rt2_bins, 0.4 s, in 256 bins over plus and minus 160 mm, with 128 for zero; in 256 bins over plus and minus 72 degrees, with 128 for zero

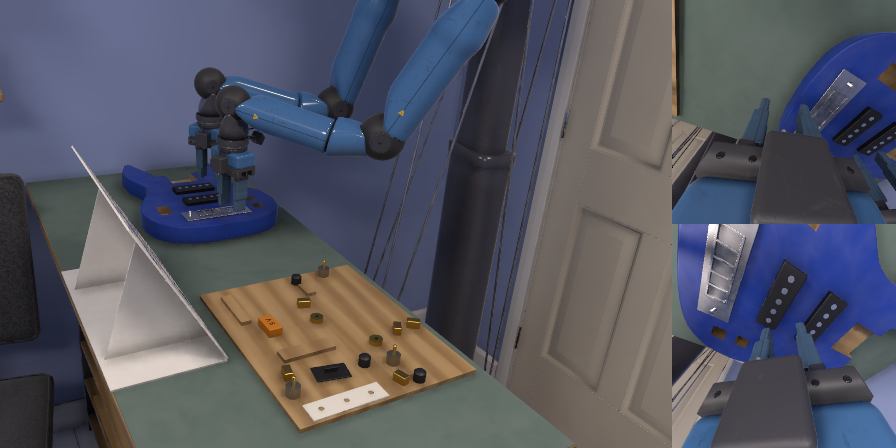R 507 -223 109, 0 0 -100, 77 -64 0, 34. L 496 -28 110, 0 0 -100, 45 -89 1, 41. Base. Camera 795 1295 652, -35 -85 -40, -93 36 7

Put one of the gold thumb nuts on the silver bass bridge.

0 129 134 128 128 129 131 162 126 138 128 128 128 133 161 128 128 128
